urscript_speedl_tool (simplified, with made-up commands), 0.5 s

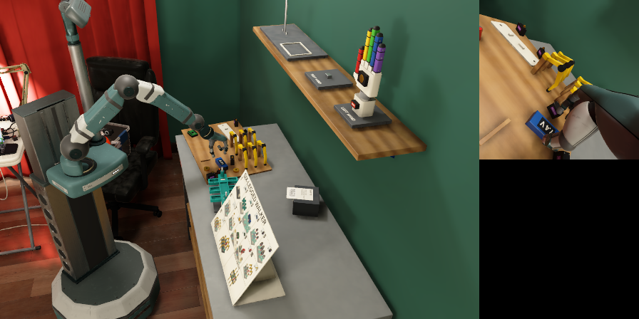R -96 1175 1702, 3 100 -6, 89 1 46, 30, tips 15 15 125, 15 77 125, 6 44 75. Base. Camera 1258, 0 58 81, 100 0 0

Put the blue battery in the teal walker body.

speedl(in_tool([-0.010, 0.008, 0.031, 0.01, 0.00, 0.03]), a=5)
rq_move(175)
set_thumb([0.000, 0.000, 0.000])
set_index([0.000, 0.000, 0.000])
set_middle([0.000, 0.000, 0.000])
set_base([0.000, 0.000, 0.000])
